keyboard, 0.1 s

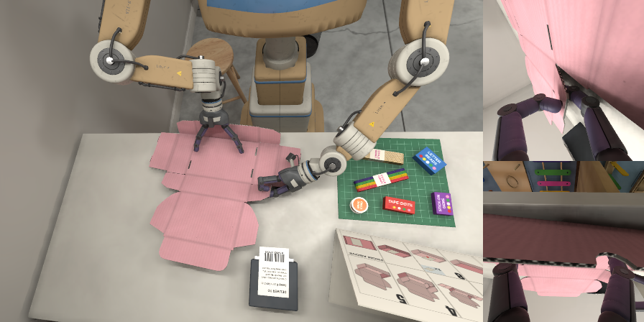R -191 756 321, -6 82 -57, 99 0 -10, 126, tips 0 -77 145, 0 78 145. L -55 746 162, -85 47 -25, 52 83 -21, 0, tips 0 -2 145, 0 -10 106. Base. Camera 1573, -14 93 34, 99 15 0

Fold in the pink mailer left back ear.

R> x3 thumb 0 1 0 index 0 -1 0 L> d1 f2 s1 index 0 -1 1
